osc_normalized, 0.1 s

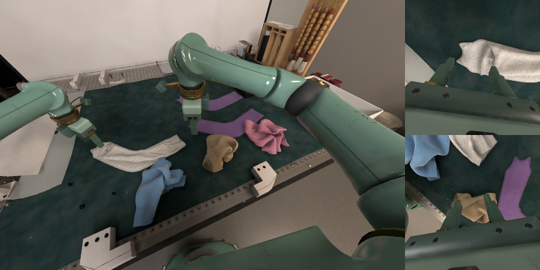R 491 -63 965, 0 0 -100, 98 -21 0, 45. L 596 338 859, 0 1 -100, -57 -82 0, 70. Base. Camera 175 -17 1290, 63 -15 -76, -22 -97 0

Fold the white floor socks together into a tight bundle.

[0.000, 0.000, 0.000, 0.000, 0.000, 0.000, 0.19, -0.023, -0.035, -0.052, -0.007, 0.002, 0.000, -0.40, 0.000, 0.000, 0.000]
